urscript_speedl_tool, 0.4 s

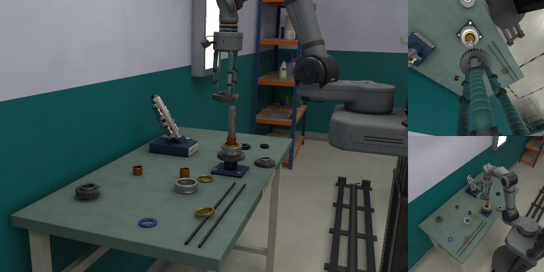R 81 203 1430, 0 100 0, 95 0 -31, 49. Base. Camera 516, 1 25 97, 100 -2 0

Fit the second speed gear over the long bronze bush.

speedl(in_tool([0.093, 0.038, 0.027, 0.00, 0.00, 0.00]), a=5)
rq_move(173)
set_base([0.000, 0.000, 0.000])
